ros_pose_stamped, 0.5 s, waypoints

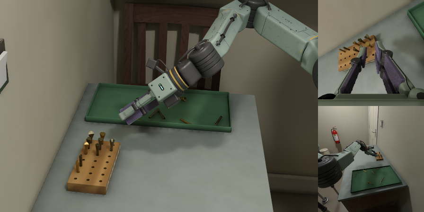R 770 95 106, 78 15 -61, -22 -85 -48, 18. Base. Camera 635 1270 790, 4 -87 -49, -100 -7 4
pose: {position: {x: 0.7704, y: 0.0946, z: 0.1058}, orientation: {x: -0.873, y: 0.207, z: -0.403, w: 0.180}}
gripper: {position: 0.0179}
base: {forward: 0.0000, left: 0.0000, turn_left: 0.000}

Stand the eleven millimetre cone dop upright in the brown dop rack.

pose: {position: {x: 0.7696, y: 0.0615, z: 0.1043}, orientation: {x: -0.814, y: 0.451, z: -0.269, w: 0.248}}
base: {forward: 0.0001, left: -0.0001, turn_left: 0.000}
